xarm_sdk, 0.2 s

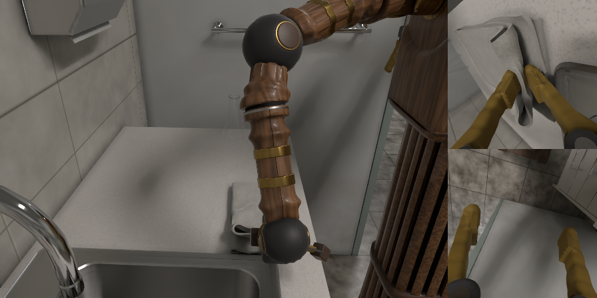R 362 23 256, -1 0 -100, 0 100 0, 100. L -160 462 32, 74 3 -67, -67 1 -74, 6. Camera -712 521 538, 88 6 -47, 6 -100 -1
right.set_servo_cartesian([362.5, 23.4, 256.4, -179.9, -0.3, -180.0])
right.set_gripper_position(850)
left.set_servo_cartesian([-159.6, 462.4, 32.1, -132.0, 1.6, -88.8])
left.set_gripper_position(54)

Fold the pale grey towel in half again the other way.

right.set_servo_cartesian([362.5, 23.3, 256.4, -179.9, -0.3, -180.0])
left.set_servo_cartesian([-163.4, 462.1, 35.1, -132.2, 1.5, -88.8])
left.set_gripper_position(154)
